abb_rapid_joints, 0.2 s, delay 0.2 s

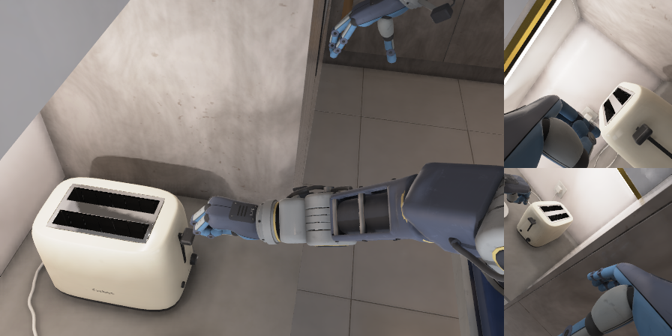R joints 30 -6 -8 108 28 51 -51, 554 -323 1312, 0 0 -100, 100 0 0, 81, tips 13 -10 103, 18 89 104, 3 89 105, -11 90 102. L joints 10 31 38 120 -144 51 143, 772 -16 1143, 58 0 -81, -81 0 -58, 0, tips 17 -37 67, 14 -40 105, 5 -37 63, -8 -33 55. Torso joints 630. Camera 612 431 1765, 13 -69 -71, -98 -19 1
T_ROB_R: MoveAbsJ [30.5,-6.3,-7.7,108.5,27.7,50.7,-50.9], vmax, fine, tool0;
T_ROB_R: g_MoveTo 80.6;
T_ROB_R: Set_thumb [12.5,-10.3,103.3];
T_ROB_R: Set_index [17.8,89.0,104.3];
T_ROB_R: Set_middle [3.3,89.5,105.3];
T_ROB_R: Set_ring [-10.6,89.9,102.2];
T_ROB_L: MoveAbsJ [10.3,30.7,37.8,120.1,-143.9,50.6,143.1], vmax, fine, tool0;
T_ROB_L: g_MoveTo 0.0;
T_ROB_L: Set_thumb [17.4,-37.2,67.4];
T_ROB_L: Set_index [14.4,-40.1,104.6];
T_ROB_L: Set_middle [5.2,-36.8,62.5];
T_ROB_L: Set_ring [-8.1,-33.5,55.3];
Set_torso [630.3];

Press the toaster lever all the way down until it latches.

T_ROB_L: MoveAbsJ [5.8,41.2,36.0,116.4,-151.8,63.9,146.0], vmax, fine, tool0;
T_ROB_L: Set_thumb [17.2,-37.6,67.7];
T_ROB_L: Set_index [14.0,-40.8,104.8];
T_ROB_L: Set_middle [5.0,-36.3,62.9];
T_ROB_L: Set_ring [-8.4,-33.3,55.9];
